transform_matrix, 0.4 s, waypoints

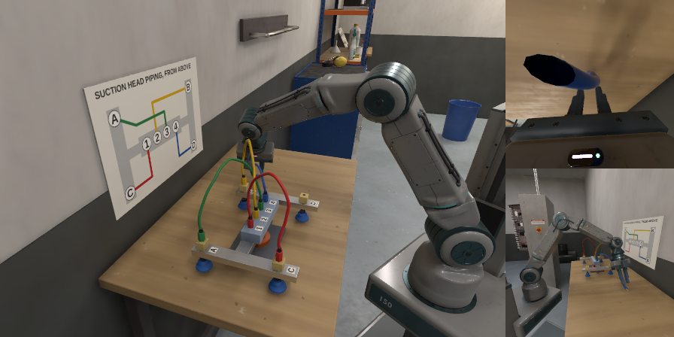R 210 -559 43, -33 -34 -88, 70 -71 1, 21. Base. Camera 776 163 525, -54 -71 -46, -80 60 0
matrix: 0.631 0.703 -0.329 0.210 0.615 -0.711 -0.340 -0.559 -0.473 0.012 -0.881 0.043; gripper: 0.021
base: 0.000 0.000 0.000

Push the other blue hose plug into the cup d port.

matrix: 0.634 0.703 -0.323 0.209 0.620 -0.711 -0.331 -0.558 -0.462 0.009 -0.887 0.020
